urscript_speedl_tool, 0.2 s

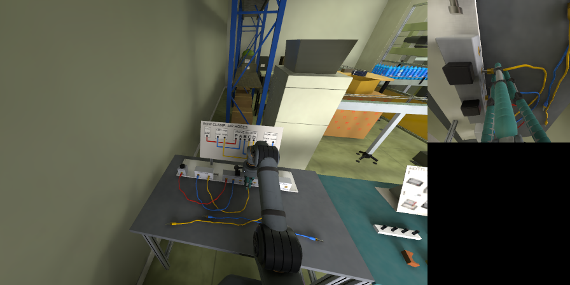R 229 805 621, 0 100 -1, 54 -1 -84, 18. Base. Camera 856, 0 58 81, 100 0 0

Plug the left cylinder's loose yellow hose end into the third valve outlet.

speedl(in_tool([0.038, -0.040, 0.000, 0.02, 0.01, 0.00]), a=5)
rq_move(233)
set_base([0.000, 0.000, 0.00])
